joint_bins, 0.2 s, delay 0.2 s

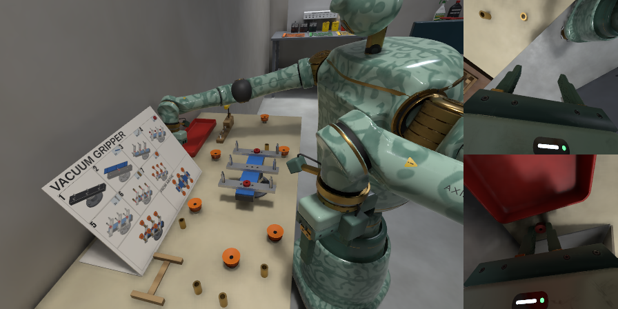R joints 82 23 -63 40 -134 96 102, 679 -252 16, 12 21 -97, -88 48 -1, 21. L joints 117 82 -92 129 145 -124 13, 362 356 182, 0 -1 -100, -98 -22 0, 74. Torso joints 284. Base. Camera 545 597 566, -10 -83 -55, -98 17 -7

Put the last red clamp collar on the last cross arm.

131 133 125 139 127 135 128 0 128 128 128 128 128 128 128 172 128 128 128 128
